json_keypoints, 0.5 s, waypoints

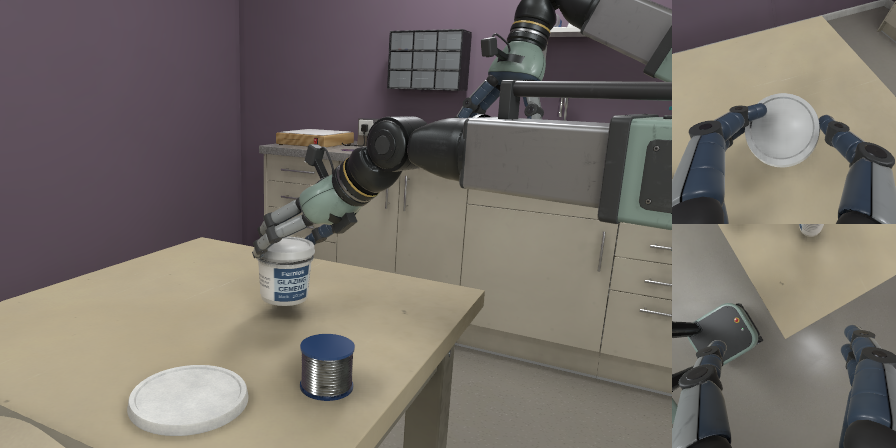R 530 -244 255, 17 31 -94, 89 -46 1, 126, tips 0 -75 146, 12 74 147, -12 74 147. L 755 -8 108, 75 -18 -64, -32 -94 -11, 69, tips 0 47 146, 12 -27 146, -12 -50 146. Camera 328 651 327, 46 -86 -24, -88 -47 3
{"right": {"points": [508.8, -280.4, 367.6, 464.9, -210.1, 254.2, 594.5, -277.5, 256.3], "thumb": [0.0, -74.9, 145.6], "index": [11.5, 73.6, 146.8], "middle": [-11.5, 73.6, 146.8]}, "left": {"points": [665.3, 14.0, 184.6, 741.0, -49.5, 103.2, 769.7, 33.9, 113.3], "thumb": [0.0, 47.3, 145.6], "index": [11.5, -26.6, 145.9], "middle": [-11.5, -50.5, 146.5]}}

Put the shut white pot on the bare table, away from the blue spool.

{"right": {"points": [508.8, -280.2, 367.6, 464.9, -209.9, 254.2, 594.5, -277.4, 256.3]}, "left": {"points": [583.4, -35.2, 185.4, 654.1, -100.8, 105.0, 686.0, -34.3, 113.1], "thumb": [0.0, 37.6, 145.5], "index": [11.5, -27.2, 146.1], "middle": [-11.5, -36.8, 146.4]}}
